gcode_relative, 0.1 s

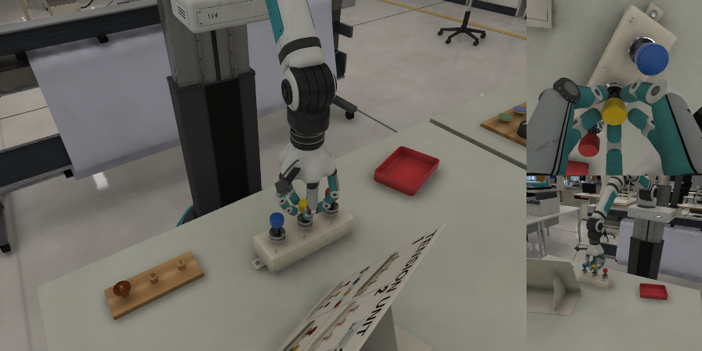R 681 -68 106, 0 0 -100, -95 31 0, 34, tips 0 -25 147, 24 -7 146, 14 20 146, -14 20 146, -24 -8 147. Camera 1174 -367 628, -73 31 -61, 43 90 -5

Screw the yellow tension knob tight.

G91 G1 X0.0 Y0.0 Z0.0 A0.2 B0.0 C-0.2 S27.6
M100 (thumb) 0.0 2.5 0.0
M100 (index) -2.5 0.5 0.0
M100 (middle) -0.7 -1.8 0.2
M100 (ring) 1.7 -2.0 0.5
M100 (little) 2.5 1.0 0.0
